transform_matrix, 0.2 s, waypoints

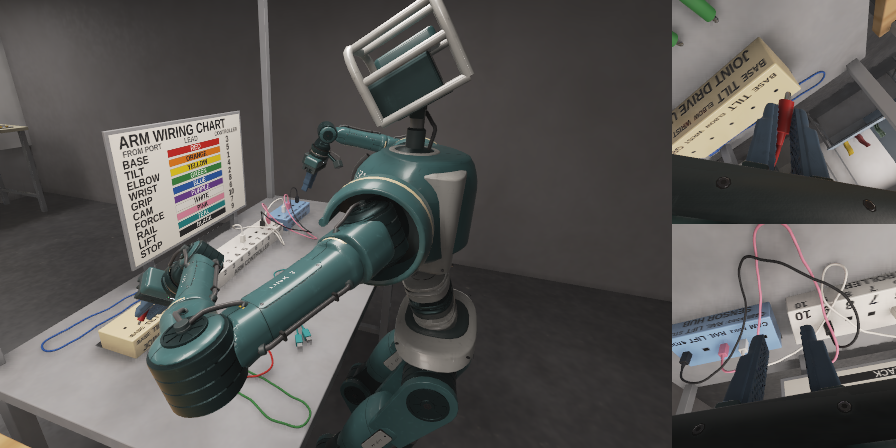R 445 -410 213, 34 0 -94, 0 100 0, 30. L 503 288 127, 72 6 -69, 50 64 58, 13. Base. Camera -63 753 598, 30 -87 -39, -94 -33 3
right matrix: -0.939 0.001 0.344 0.445 0.002 1.000 0.002 -0.410 -0.344 0.002 -0.939 0.213; gripper: 0.030
left matrix: -0.477 0.503 0.720 0.503 0.764 0.642 0.058 0.288 -0.434 0.578 -0.691 0.127; gripper: 0.013
base: 0.000 0.000 0.000

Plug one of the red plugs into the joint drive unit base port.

right matrix: -0.939 0.000 0.345 0.445 0.000 1.000 0.001 -0.410 -0.345 0.001 -0.939 0.213
left matrix: -0.590 0.326 0.738 0.513 0.519 0.854 0.038 0.281 -0.618 0.406 -0.673 0.130; gripper: 0.000
